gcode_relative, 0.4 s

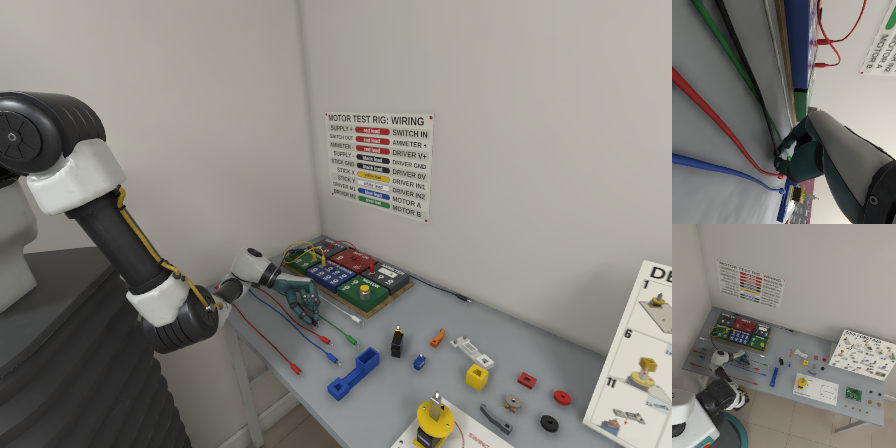R 229 -485 13, -68 -32 -66, 42 -91 0, 1, tips 14 34 124, 16 55 126, 6 45 63, -10 42 57, -22 41 51. Base. Camera -459 -511 580, 91 -7 -41, -11 -99 -7

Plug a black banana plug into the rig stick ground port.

G91 G1 X0.0 Y0.0 Z0.0 A0.0 B0.0 C0.0 S18.3
M100 (thumb) -0.3 -16.7 0.9
M100 (index) -2.0 20.5 -0.2
M100 (middle) 0.0 -0.9 2.9
M100 (ring) -1.0 -1.0 2.1
M100 (little) -0.3 0.2 1.6
